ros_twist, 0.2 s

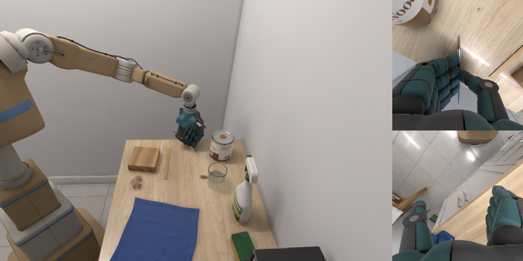R 662 -241 1107, 0 0 -100, 0 100 0, 156, tips 0 -96 181, 43 93 184, 14 93 184, -14 93 184, -43 93 184. L 375 681 938, 0 -4 -100, -19 -98 4, 0, tips 0 13 179, 43 -6 183, 14 -6 183, -14 -6 183, -43 -6 183. Camera 982 -21 1757, -48 61 -63, 75 65 6

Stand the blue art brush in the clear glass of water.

right_twist: {linear: {x: 0.000, y: 0.000, z: 0.000}, angular: {x: 0.00, y: 0.00, z: 0.00}}
right_gripper: {position: 0.156}
right_thumb: {thumb_x: 0.000, thumb_y: 0.000, thumb_z: 0.000}
right_index: {index_x: 0.000, index_y: 0.000, index_z: 0.000}
right_middle: {middle_x: 0.000, middle_y: 0.000, middle_z: 0.000}
right_ring: {ring_x: 0.000, ring_y: 0.000, ring_z: 0.000}
right_little: {little_x: 0.000, little_y: 0.000, little_z: 0.000}
left_twist: {linear: {x: -0.001, y: -0.008, z: 0.004}, angular: {x: -0.01, y: 0.00, z: -0.52}}
left_gripper: {position: 0.000}
left_thumb: {thumb_x: 0.000, thumb_y: 0.000, thumb_z: 0.000}
left_index: {index_x: 0.000, index_y: 0.000, index_z: 0.000}
left_middle: {middle_x: 0.000, middle_y: 0.000, middle_z: 0.000}
left_ring: {ring_x: 0.000, ring_y: 0.000, ring_z: 0.000}
left_little: {little_x: 0.000, little_y: 0.000, little_z: 0.000}
